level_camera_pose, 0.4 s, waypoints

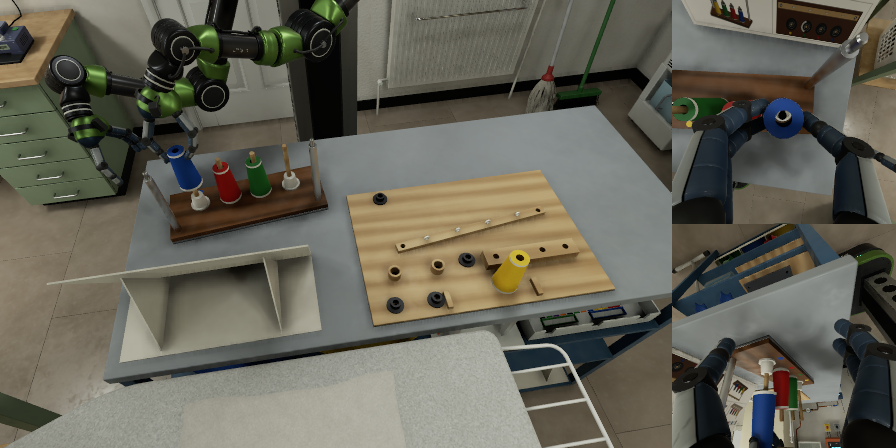R -569 718 757, 41 91 -6, 12 0 99, 110, tips 0 -65 146, 12 62 147, -12 63 147. L -384 617 673, 12 90 -42, -98 3 -22, 33, tips 0 25 145, 12 -24 146, -12 -25 147. Base. Camera 813, -3 80 60, 100 4 0
R358679439541591494512500599110t500500500i500500500m500500500 L404654418512590458402503478033t500500500i500500500m500500500 B500500500

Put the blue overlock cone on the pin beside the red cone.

L404665419512590458402503478018t500488497i500509498m500511497
